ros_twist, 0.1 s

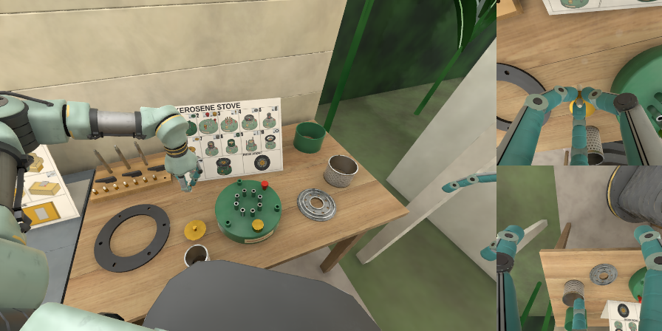R 378 -400 298, 0 0 -100, 1 100 0, 142, tips 0 -82 147, 71 41 147, -71 41 147. L 472 292 120, 0 1 -100, 73 -68 0, 7, tips 0 12 146, 9 -5 146, -11 -6 146. Base. Camera 104 16 641, 68 14 -72, 20 -98 0

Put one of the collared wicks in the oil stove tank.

right_twist: {linear: {x: 0.000, y: 0.000, z: 0.000}, angular: {x: 0.00, y: 0.00, z: 0.00}}
right_gripper: {position: 0.142}
right_thumb: {thumb_x: 0.000, thumb_y: 0.000, thumb_z: 0.000}
right_index: {index_x: 0.000, index_y: 0.000, index_z: 0.000}
right_middle: {middle_x: 0.000, middle_y: 0.000, middle_z: 0.000}
left_twist: {linear: {x: -0.039, y: -0.228, z: 0.048}, angular: {x: 0.00, y: 0.00, z: 0.00}}
left_gripper: {position: 0.000}
left_thumb: {thumb_x: 0.000, thumb_y: 0.000, thumb_z: 0.000}
left_index: {index_x: 0.000, index_y: 0.000, index_z: 0.000}
left_middle: {middle_x: 0.000, middle_y: 0.000, middle_z: 0.000}
cmd_vel: {linear: {x: 0.000, y: 0.000}, angular: {z: 0.00}}
